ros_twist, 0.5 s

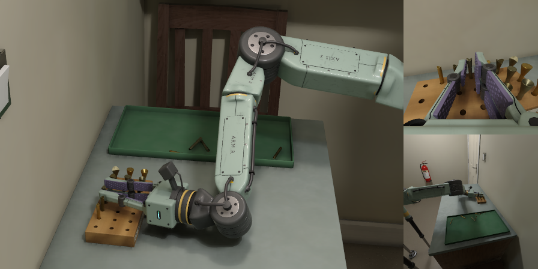R 856 201 53, 95 -29 -8, -29 -96 -2, 13. Base. Camera 635 1270 790, 4 -87 -49, -100 -7 4

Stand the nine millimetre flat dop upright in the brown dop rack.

twist: {linear: {x: -0.037, y: 0.009, z: 0.045}, angular: {x: 0.00, y: 0.00, z: 0.00}}
gripper: {position: 0.013}
cmd_vel: {linear: {x: 0.000, y: 0.000}, angular: {z: 0.000}}
